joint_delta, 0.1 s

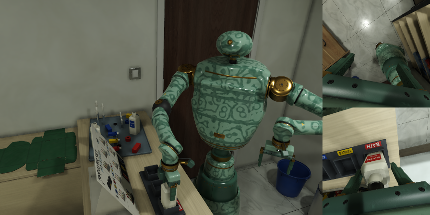R joints 76 7 -75 46 101 -105 -64, 590 -96 964, 0 0 -100, 70 71 0, 73. L joints 47 74 -62 144 103 -108 101, 270 282 991, 0 0 -100, 0 -100 0, 110. Torso joints 408. Base. Camera 1286 196 1694, -82 -39 -42, -44 90 1

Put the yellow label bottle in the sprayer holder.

R510509504522517476521500 B500500500
